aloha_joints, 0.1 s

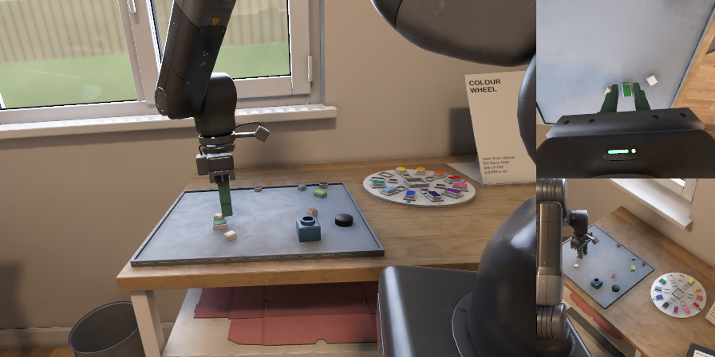R joints -58 55 83 -1 42 123, 401 412 54, 0 -1 -100, -91 -42 0, 26. Torso joints 473. Base. Camera -145 159 312, 91 27 -32, 26 -96 -7
[-1.004, 0.966, 1.442, -0.014, 0.738, 2.152, 0.24, 0.473, 0.000, 0.000, 0.000]

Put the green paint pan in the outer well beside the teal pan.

[-1.026, 0.984, 1.432, 0.001, 0.725, 2.155, 0.24, 0.473, 0.000, 0.000, 0.000]
